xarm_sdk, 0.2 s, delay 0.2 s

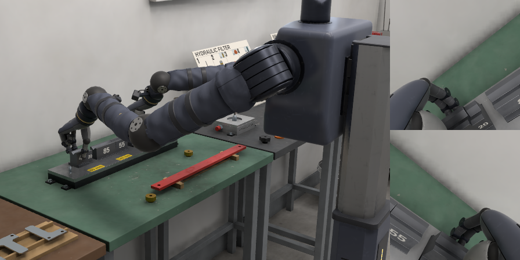R 722 -122 67, 1 -1 -100, 100 -6 1, 24, tips 15 27 124, 23 66 125, 6 66 125, -10 43 56, -22 42 50. L 736 134 68, 0 0 -100, -100 6 0, 24, tips 16 -27 124, 23 -66 125, 6 -65 125, -10 -43 56, -22 -41 51. Base. Camera -489 1329 689, 53 -79 -31, -83 -56 1
right.set_servo_cartesian([721.7, -122.5, 66.6, 179.3, 0.6, 86.8])
right.set_gripper_position(211)
right.move_thumb(15.3, 26.9, 124.3)
right.move_index(23.4, 65.7, 125.4)
right.move_middle(5.6, 65.7, 124.9)
right.move_ring(-10.0, 42.7, 55.9)
right.move_little(-21.9, 41.7, 50.5)
left.set_servo_cartesian([736.4, 133.6, 67.5, 180.0, -0.3, -93.2])
left.set_gripper_position(211)
left.move_thumb(15.8, -26.7, 124.1)
left.move_index(22.7, -65.7, 125.3)
left.move_middle(6.0, -65.4, 125.1)
left.move_ring(-9.7, -43.1, 55.8)
left.move_little(-21.9, -41.4, 50.7)
base.move(0.0, 0.0, 0.0)

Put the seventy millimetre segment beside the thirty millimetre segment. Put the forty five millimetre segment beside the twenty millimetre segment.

right.set_servo_cartesian([720.9, -122.7, 64.3, 179.3, 0.6, 86.4])
right.set_gripper_position(82)
right.move_thumb(19.2, 61.2, 109.9)
right.move_index(20.8, 47.5, 119.4)
right.move_middle(5.1, 48.0, 116.3)
right.move_ring(-10.1, 42.9, 55.8)
right.move_little(-21.5, 41.7, 50.4)
left.set_servo_cartesian([734.6, 134.7, 62.8, 180.0, -0.2, -93.1])
left.set_gripper_position(79)
left.move_thumb(19.7, -59.8, 111.0)
left.move_index(20.7, -47.4, 119.1)
left.move_middle(5.3, -48.9, 117.9)
left.move_ring(-9.8, -43.3, 55.7)
left.move_little(-21.5, -41.5, 50.7)
